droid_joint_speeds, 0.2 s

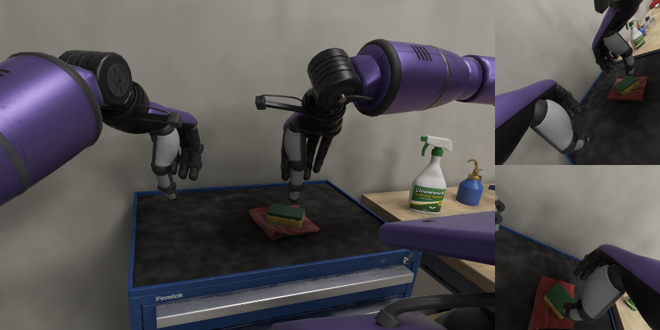R joints 112 -7 -92 83 -114 99 -75, 748 179 115, 9 -1 -100, 95 -31 9, 90, tips 26 23 217, 37 140 220, 7 140 219, -22 141 212, -48 144 191. L joints 70 75 -46 112 91 -58 0, 753 470 135, 21 -15 -97, -80 54 -26, 60, tips 26 -38 217, 37 -125 219, 7 -125 219, -22 -126 212, -48 -130 191. Torso joints 391. Camera 12 541 431, 90 -29 -32, -29 -96 5

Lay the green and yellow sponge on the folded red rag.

[0.05, 0.44, -0.04, 0.60, -0.22, -0.39, -0.35, 0.46, 0.000, 0.000, 0.000, 0.000, 0.000, 0.000, 0.000, 0.000, 0.000, 0.000, 0.000, 0.000, 0.000, 0.000, 0.000, 0.00, 0.00, 0.00, -0.01, 0.00, 0.00, -0.01, 0.65, 0.000, 0.000, 0.000, 0.000, 0.000, 0.000, 0.000, 0.000, 0.000, 0.000, 0.000, 0.000, 0.000, 0.000, 0.000, 0.000]
